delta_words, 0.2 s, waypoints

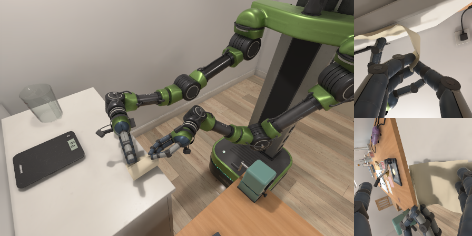R -155 512 352, 33 57 -75, -22 82 53, 126, tips 0 -75 146, 12 74 146, -12 74 147. L -80 521 374, -82 18 -55, 46 -38 -80, 0, tips 0 6 147, 12 -5 148, -12 -5 147. Camera 1366, 0 68 73, 100 1 0

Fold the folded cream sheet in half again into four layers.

R left 3 down 3 near 2 tipaway 0t500500500i500503499m500503499 L left 13 down 7 away 12 tipnear 12 cw 4 tipright 12 open 1t500492497i500508496m500506498
